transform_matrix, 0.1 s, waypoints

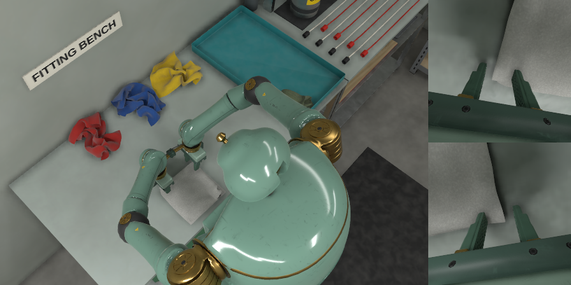R 471 -95 778, -3 7 -100, 100 -8 -4, 42. L 482 47 777, -4 -6 -100, -100 7 4, 42. Base. Camera -127 427 2330, 34 -36 -87, -73 -69 1
right matrix: 0.080 0.996 -0.033 0.471 0.995 -0.078 0.070 -0.095 0.067 -0.038 -0.997 0.778; gripper: 0.042
left matrix: -0.068 -0.997 -0.044 0.482 -0.996 0.071 -0.060 0.047 0.063 0.040 -0.997 0.777; gripper: 0.042
base: 0.000 0.000 0.000

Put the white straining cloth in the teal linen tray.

right matrix: 0.083 0.996 -0.033 0.471 0.995 -0.080 0.066 -0.093 0.063 -0.038 -0.997 0.779
left matrix: -0.068 -0.997 -0.044 0.482 -0.996 0.071 -0.062 0.048 0.065 0.040 -0.997 0.778
